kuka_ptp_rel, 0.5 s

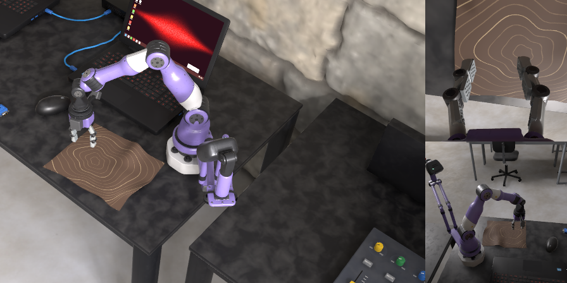R joints 5 26 103 -2 54 -68, 324 -23 799, -4 3 -100, -90 44 5, 48. Camera 287 1290 2234, -18 -66 -73, -98 13 12

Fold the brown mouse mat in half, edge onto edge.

PTP_REL {A1 3.49, A2 7.28, A3 -9.77, A4 -0.89, A5 2.91, A6 10.07}
